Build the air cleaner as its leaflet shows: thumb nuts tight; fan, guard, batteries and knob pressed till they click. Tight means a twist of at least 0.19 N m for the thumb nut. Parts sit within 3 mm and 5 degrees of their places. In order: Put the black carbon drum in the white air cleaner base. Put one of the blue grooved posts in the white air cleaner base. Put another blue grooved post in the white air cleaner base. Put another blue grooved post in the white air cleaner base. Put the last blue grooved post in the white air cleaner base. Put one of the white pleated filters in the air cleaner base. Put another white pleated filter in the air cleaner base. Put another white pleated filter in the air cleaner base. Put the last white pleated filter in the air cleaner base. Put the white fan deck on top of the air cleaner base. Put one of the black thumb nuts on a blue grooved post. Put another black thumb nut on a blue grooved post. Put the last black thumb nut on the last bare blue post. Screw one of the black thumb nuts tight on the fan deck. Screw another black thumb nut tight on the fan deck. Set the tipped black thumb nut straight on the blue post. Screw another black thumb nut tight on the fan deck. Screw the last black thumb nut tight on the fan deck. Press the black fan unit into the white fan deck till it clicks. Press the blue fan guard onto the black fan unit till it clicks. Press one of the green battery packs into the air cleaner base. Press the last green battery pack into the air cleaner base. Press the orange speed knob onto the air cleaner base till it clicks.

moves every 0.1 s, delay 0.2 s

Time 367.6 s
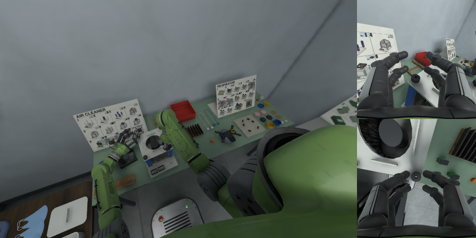C552 R482676334500600500577500564026t518479646i518521646m482521646r482479646e527621271 L423667349531497595588464470035t519526647i518474647m482474647r482525646e441648228 E479552

L492492494495481464500
L493493495496482463500
L494493495497483463500
L494493495498483464500
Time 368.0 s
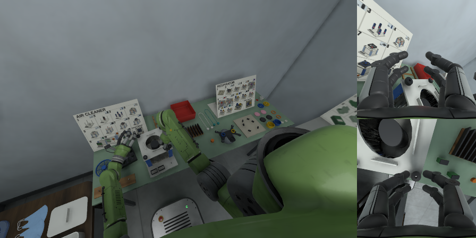C552 R482676334500600500577500564026t518479646i518521646m482521646r482479646e527621272 L419664348507496600568427492035t519526647i518474647m482474647r482525646e447648218 E479552

L495494496499484464500
L496494497500484463500
L497495497501484463500
L498496498501485464500
